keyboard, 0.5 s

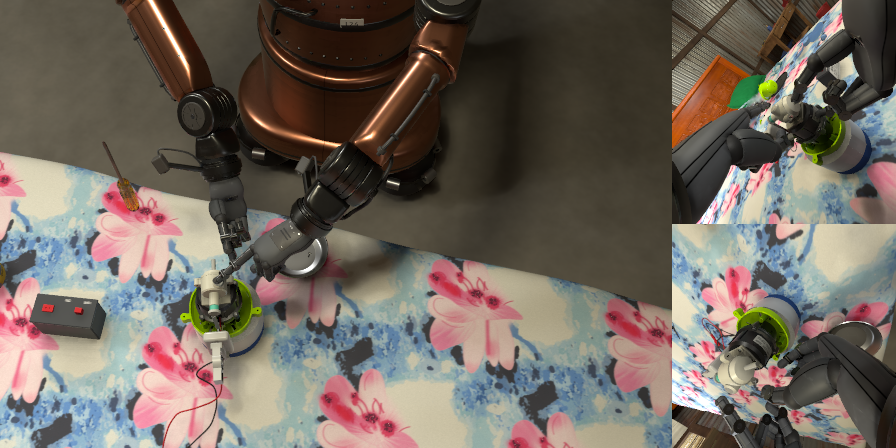R -156 1101 509, 19 5 -98, 8 100 6, 17, tips 13 19 105, 13 61 105, 5 37 62, -8 34 55. L -98 1101 478, -16 97 -16, 82 22 53, 6, tips 19 -59 89, 22 -121 81, 4 -34 54, -8 -32 50. Camera 1273, 1 89 45, 100 -1 0

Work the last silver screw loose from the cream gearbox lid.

R> d2 r2 s19 i3 e1 l2 x17 thumb 3 27 -10 index 5 -26 -11 middle 0 0 -2 ring 0 1 -3 L> f4 w1 x1
